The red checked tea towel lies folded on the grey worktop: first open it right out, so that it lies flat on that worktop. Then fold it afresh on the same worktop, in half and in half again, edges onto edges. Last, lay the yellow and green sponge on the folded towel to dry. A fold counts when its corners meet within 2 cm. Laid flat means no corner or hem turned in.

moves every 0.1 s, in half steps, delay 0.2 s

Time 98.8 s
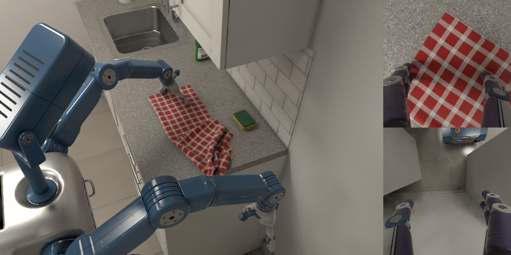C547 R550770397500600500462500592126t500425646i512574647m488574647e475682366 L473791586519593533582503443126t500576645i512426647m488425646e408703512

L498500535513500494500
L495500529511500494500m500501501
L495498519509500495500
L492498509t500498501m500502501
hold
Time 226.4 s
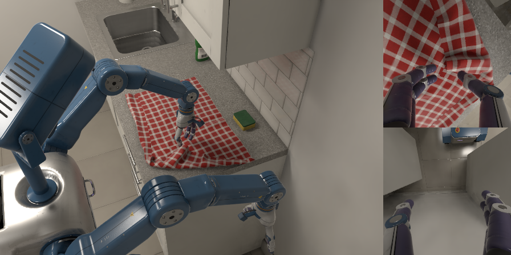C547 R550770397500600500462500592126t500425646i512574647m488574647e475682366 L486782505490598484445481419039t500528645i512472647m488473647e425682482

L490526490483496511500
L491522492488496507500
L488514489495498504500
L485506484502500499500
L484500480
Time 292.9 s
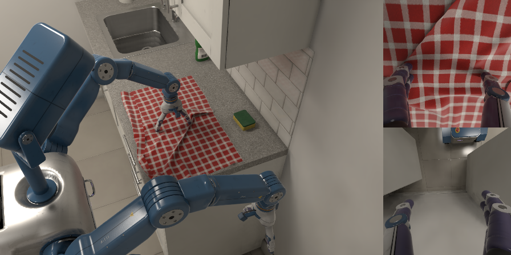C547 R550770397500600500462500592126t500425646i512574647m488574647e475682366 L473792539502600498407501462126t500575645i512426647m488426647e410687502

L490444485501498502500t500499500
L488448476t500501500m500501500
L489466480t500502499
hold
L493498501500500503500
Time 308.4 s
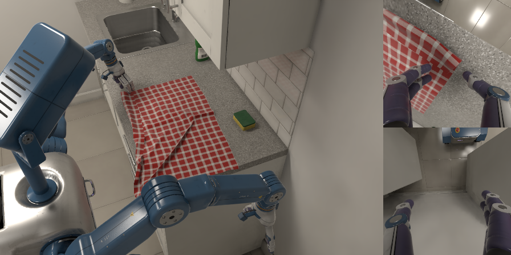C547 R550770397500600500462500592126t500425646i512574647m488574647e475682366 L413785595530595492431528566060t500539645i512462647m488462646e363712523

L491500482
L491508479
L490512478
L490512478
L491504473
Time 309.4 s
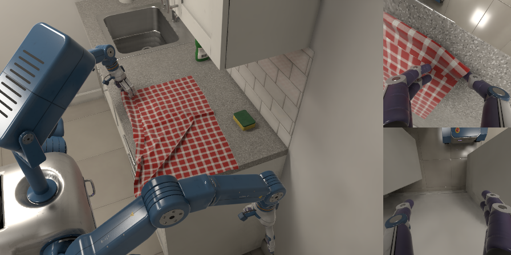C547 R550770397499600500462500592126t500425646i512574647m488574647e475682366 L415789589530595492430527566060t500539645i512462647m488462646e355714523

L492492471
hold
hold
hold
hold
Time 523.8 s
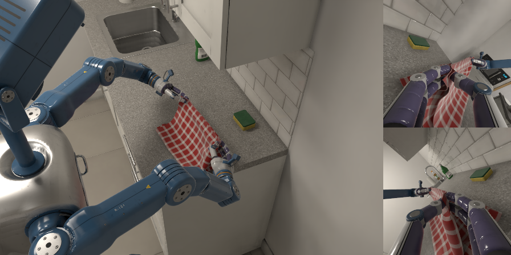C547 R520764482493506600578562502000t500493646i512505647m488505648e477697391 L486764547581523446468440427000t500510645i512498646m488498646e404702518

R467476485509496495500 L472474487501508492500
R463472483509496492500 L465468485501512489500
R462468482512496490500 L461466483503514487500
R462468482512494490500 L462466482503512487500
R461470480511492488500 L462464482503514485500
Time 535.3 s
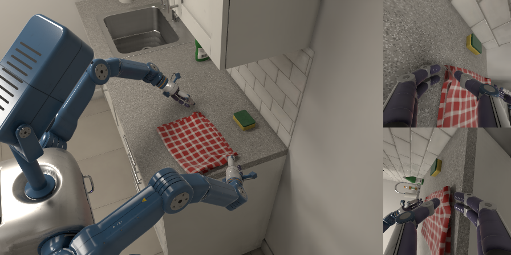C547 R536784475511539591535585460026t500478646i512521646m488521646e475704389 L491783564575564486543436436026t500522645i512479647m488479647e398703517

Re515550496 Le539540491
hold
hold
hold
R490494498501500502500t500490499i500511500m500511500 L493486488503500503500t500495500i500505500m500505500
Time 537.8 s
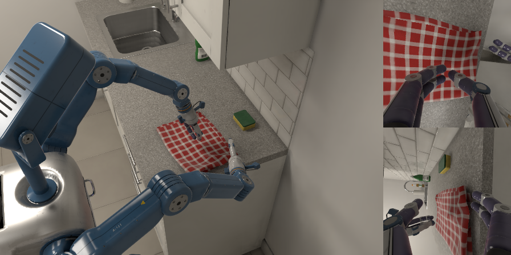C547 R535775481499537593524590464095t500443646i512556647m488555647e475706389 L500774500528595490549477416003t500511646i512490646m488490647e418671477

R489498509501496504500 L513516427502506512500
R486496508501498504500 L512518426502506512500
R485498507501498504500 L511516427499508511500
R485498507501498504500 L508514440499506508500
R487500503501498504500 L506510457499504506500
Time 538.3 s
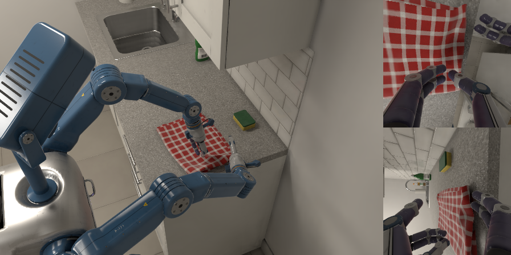C547 R535775485495536593521591465095t500443646i512556647m488555647e476711389 L504779482516598491547484413003t500511646i512490646m488490647e428674460

L503504475
R486496496
L495498497
R483498495
L496498498
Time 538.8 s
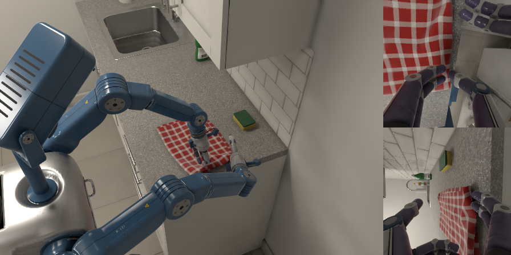C547 R535775486494536593520592466095t500443646i512556647m488555647e476712390 L505781476514599491546486412003t500511646i512490646m488490647e430675456

hold
hold
R487500493
hold
hold
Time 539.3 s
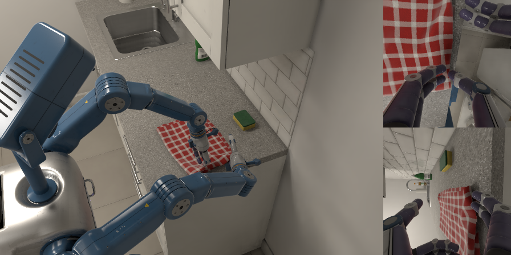C547 R535775486494536593520592466095t500443646i512556647m488555647e476713390 L505781476514599491546485412003t500511646i512490646m488490647e430675456

hold
R484504500500496497500 L496504495
R485508507 L496510495
R483512511500496497500 L496516495
R483510511 L497520497
R479512506 L497522497
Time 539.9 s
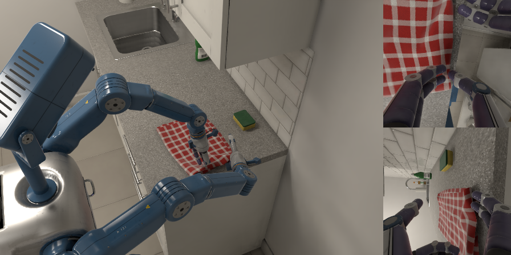C547 R536777488493536593522592467095t500443646i512556647m488555647e477717390 L505783476514599491546485412003t500511646i512490646m488490647e431676456

R477510500 L497520497
R478510495 L496518495
R478512492 L495516497
R478512489 L496514498
R477506488 L496510498
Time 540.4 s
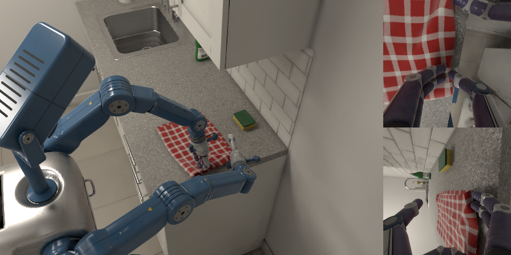C547 R536780491493536593523591466095t500443646i512556647m488555647e477723391 L505788476514599491546485412003t500511646i512490646m488490647e433679457

L497508497
R477502488m500503500 L495508497
Rm500504500 L497506497
Rm500505500 Lt500500499
hold
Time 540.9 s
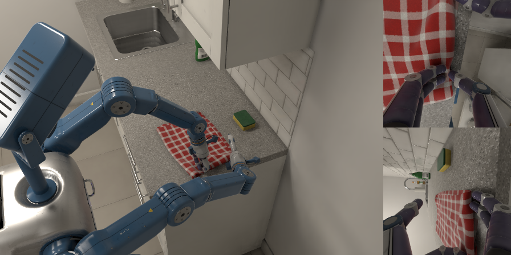C547 R536780492493536593523591467093t500444646i512556647m488552647e477724391 L505791476514599491546485412004t500511646i512490646m488490647e434680457

R477502488m500506499
Rm500507499
R477502488500500500500
R476504489501502492500m500508499 Li500500501
R474504490500504484500m500509499 Lt500499500
R474504490500504487500 L495500497
Rm500510498 L493500495
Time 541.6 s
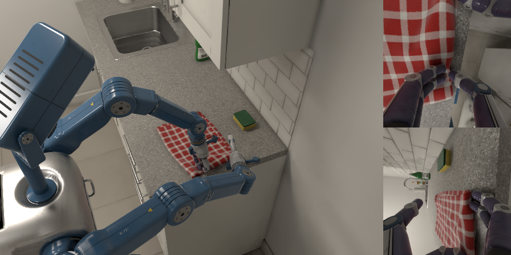C547 R536780491496536593527590467094t500443646i512556647m488553647e476720392 L505791476514599491546486412004t500511645i512490647m488490647e434680457

L492500493
R485504491m500511498 L492500493
L489500493
Rm500513498 L489500493
L489500493m500499500
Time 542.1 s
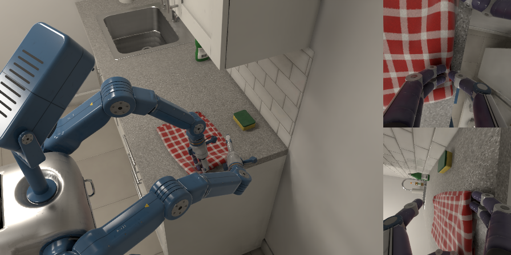C547 R535780491499536593530589466093t500443646i512556647m488552647e475718392 L504791475514599491546486412003t500511645i512490647m488490647e434679456

Rm500513498 L492500493i500500499
Lm500499500
Rm500514497
Rm500514497
Rm500515497
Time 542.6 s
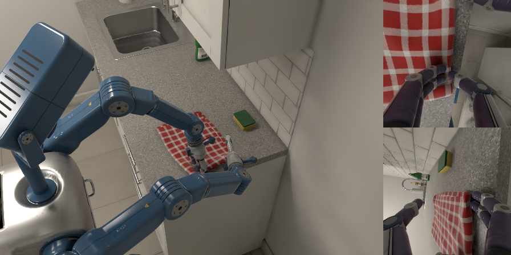C547 R535780491499536593530589466094t500443646i512556647m488554647e475718392 L503791475514599491546485412003t500510645i512490646m488491646e433679456

hold
Rm500515497
Rm500516497 L497500497
L499502496
hold
Rm500516497
hold
Rm500516496 Lm500498501
Rm500517496
L497502497
L496502495
L493502495
L492502493
Rm500517496 L489504493m500498502
L488504492
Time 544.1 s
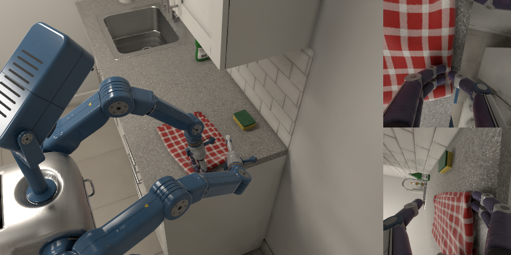C547 R535780491499536593530589466095t500443646i512556647m488555647e475718392 L502791474514599491546486412003t500510645i512490646m488491646e433678455

L487502490
L490502490m500496502
L491504492m500496502
Rm500517496 Lm500496502
hold
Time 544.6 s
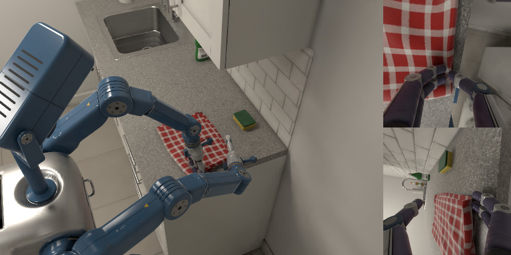C547 R535780491499536593530589466095t500443646i512556647m488555646e475718392 L500791473514599491546486412002t500510645i512490646m488492646e432677454

Lm500495502
hold
L497494497
L496478498m500494502
L495462509
Rm500517497 L496452527500500497500m500500499
L496456549502500493500m500503499
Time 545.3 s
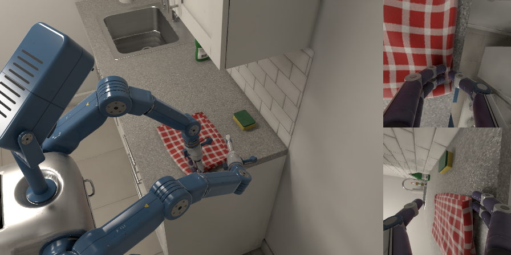C547 R535780491499536593530589466095t500443646i512556647m488556646e475718392 L500788473514599491546485412005t500510645i512490646m488487648e430675454

L498462574505500491500
L498474587505500491500
Rm500516496 L498484587504498489500m500501499
L497494585504498489500
Rm500515496 L497498585504498489500
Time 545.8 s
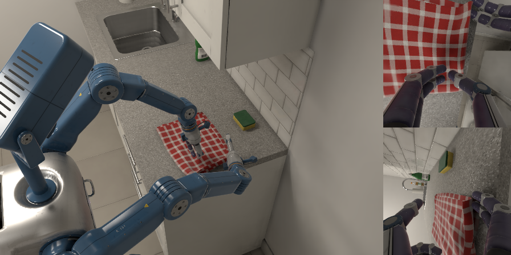C547 R535780491499536593530589466096t500443646i512556647m488557647e475718392 L499779489520598493545484412003t500510645i512490646m488490647e423672468

L495500583505500491500
L495502583505500491500
Rm500514497 L495502583504498489500
L493500583504498489500
L494500585504498489500
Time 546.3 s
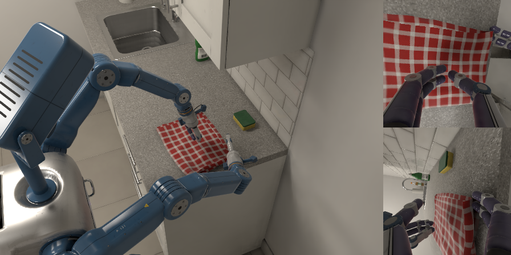C547 R535780491499536593530589466095t500443646i512556647m488557647e475718392 L499779511530595495544482412003t500510645i512490646m488490646e417676485

L495500583504498489500
Rm500514497 L495500583504498489500
Rm500514497 L494498582505498491500
L494502582504498492500
Rm500513497 L496506581504498492500
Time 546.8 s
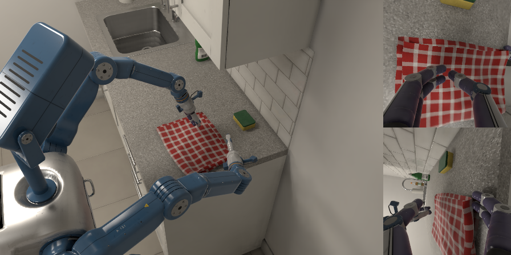C547 R535780491499536593530589466095t500443646i512556647m488557647e475718392 L499779532539592497542480412003t500510645i512490646m488490646e411683498

L497510572505498493500
L497510554505498493500
L498508535
hold
hold
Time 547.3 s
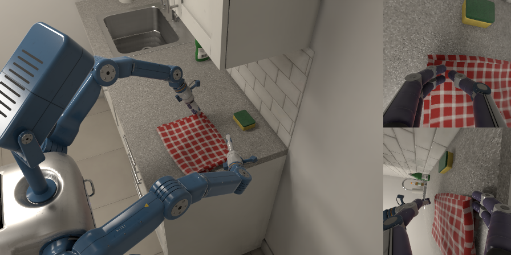C547 R535780491499536593530589466095t500443646i512556647m488556647e475718392 L499781549545589500542479412003t500510645i512490646m488490646e411691504

Rm500513497 L494498499
hold
Rm500513497
R482504491
R484496490 L494500499
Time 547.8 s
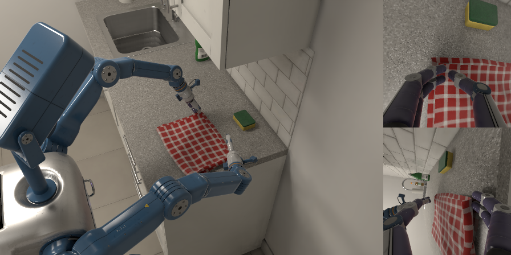C547 R535780491499536593530589466095t500443646i512556647m488556646e475718392 L500781550545589500542479411003t500510645i512490646m488490646e412692504

R484488490 L497502497
R486480489501498502500 L499504496
R485480491m500508499 L501502494
R483480495m500502500 L498502494
R480484501500496500500m500491502 L498502494
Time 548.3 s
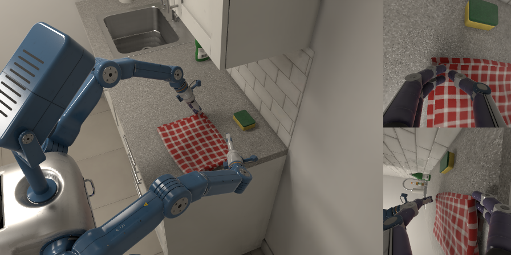C547 R535777491499536593530589466101t500443646i512556647m488567644e475715392 L501782550545589500542479411003t500510645i512490646m488490646e413692503

R475490504m500489502 L498504494
R474498506m500490502 L499504496
R475502504500498503500 L501504494
R477506503500496503500 L499502493
R477510500 L499502493
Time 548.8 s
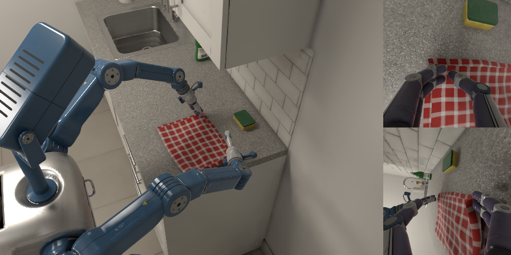C547 R533776493497536593530589467096t500443646i512556647m488557647e474715393 L503783548545589500542479411003t500510645i512490646m488490646e414693503

R476512496 L498502494
R478512495500498500500 L499502496
R479514494 L499502496
R481514489 L496502495
L495500497
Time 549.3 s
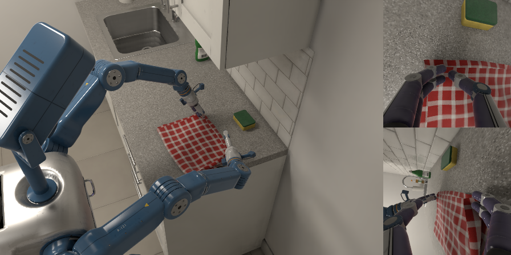C547 R532779495495536593531589467095t500443646i512556647m488556647e475721394 L504785547545589500542479411003t500510645i512490646m488490646e416694502

R480502488
R478502489
R478502489501498502500m500504499
Rm500505499
Rm500506499
hold
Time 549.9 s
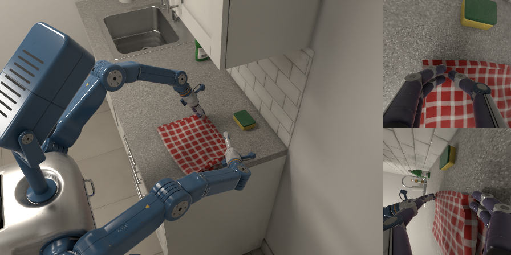C547 R533780495495536593531589467094t500443646i512556647m488552647e475722393 L505785547545589500542479411003t500510645i512490646m488490646e416694502

Rm500507499
Rm500508499
Rm500508499 L493498501
Rm500509499
hold
Rm500509499
Rm500510499
hold
L496506501
Rm500510498 L496512501
R481504489m500510498 L494518499
Rm500511498 L494516499
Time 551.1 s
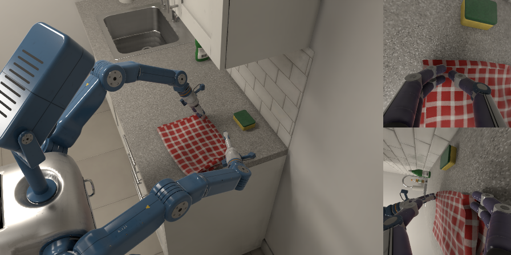C547 R533780495495536593531589468094t500443646i512556647m488554647e475722393 L505786547545589500542479412003t500510645i512490646m488490646e417695502

L494516499
Rm500511498 L494512499
L494508499
Rm500512498 L494504499
R479504486 Lm500500501
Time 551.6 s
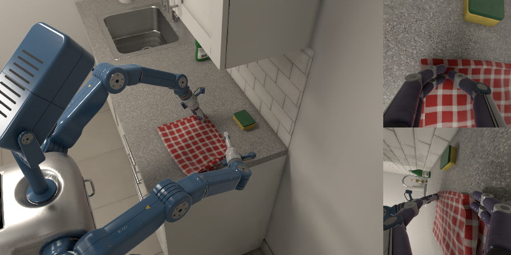C547 R533780495495536593531589468094t500443646i512556647m488554647e475723393 L505790547545589501542479411003t500510645i512490646m488490646e418696502

R480504485
R482504484
R484506480m500513498 Lm500498501
R485506479
R486506480 Lm500497502
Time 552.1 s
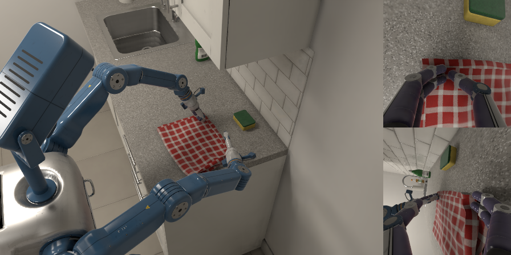C547 R533780495495536593531589468094t500443646i512556647m488554647e475722393 L505790547545589501542479411002t500510645i512490646m488492646e418697502

R485506481m500513497
R485506481m500514497 Lm500497502
Lm500496502
R483506485
Lm500495502
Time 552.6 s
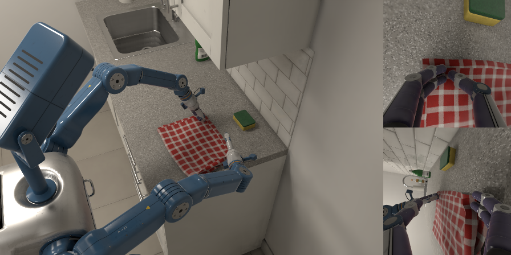C547 R534780493495535593531589468094t500443646i512556647m488554647e476721392 L505790547545589501542479411002t500510645i512490646m488492646e418697502

Rm500515497
Lm500494502
hold
Rm500516496 Lm500494502
L493504503m500493502
L491504505
L489504506
Rm500517496 L489502509m500492503
L488502510m500491503
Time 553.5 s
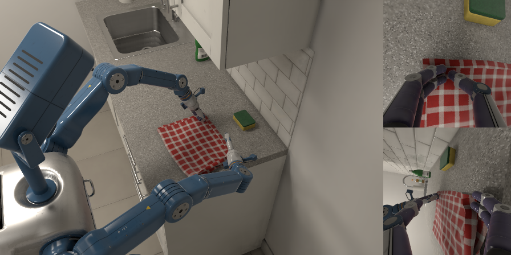C547 R534780493495535593531590468094t500443646i512556647m488554647e476721392 L505790547545589501542479411002t500510645i512490646m488492646e418697502

L488502510
L489504509m500491503
Rm500517496 L489504509m500491503
L488504510
Rm500517496 L486504511m500490504
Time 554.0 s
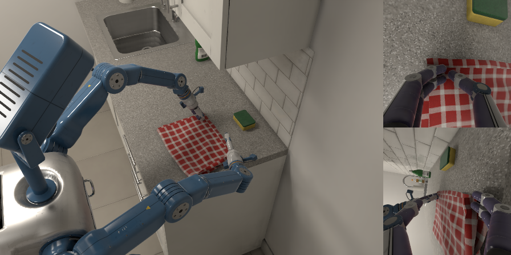C547 R534780493495535593531589468095t500443646i512556647m488555646e476721392 L504790549545589500542479411002t500510645i512490646m488492646e417698503

L488502510
Rm500518496 L491502508
Lm500489504
L493504503
hold
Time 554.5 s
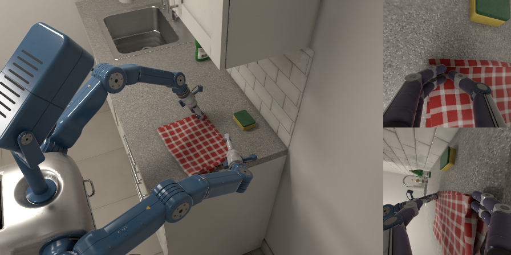C547 R534780493495535593531590468095t500443646i512556647m488555646e476721392 L503790550545589500542479411003t500510645i512490646m488491646e417698504

hold
Lm500489504
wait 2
Rm500518496 L493504503
L491504505
L489506509m500488504
L489506509
L489506509
Rm500518496
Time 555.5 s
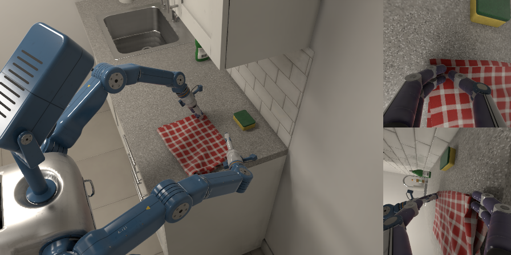C547 R534779493495535593531590468095t500443646i512556647m488555647e476721392 L502790551545589500542479411003t500510645i512490646m488491647e416698504

L489506506
L491504505
L491496505
L493488503
L493478501
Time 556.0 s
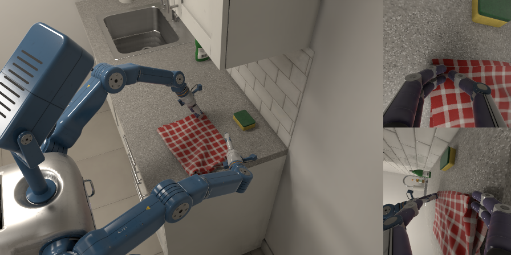C547 R534779493495535593531590468095t500443646i512556647m488555647e476721392 L502789552545589500542479411003t500510645i512490646m488490647e416698504

Rm500518496 L496470498501496502500m500494501
L502466493507490505500m500503498
L507468487509484508500m500509497
Rm500516497 L512472483512480511500m500509497
Rm500515497 L513478482514478511500m500507498
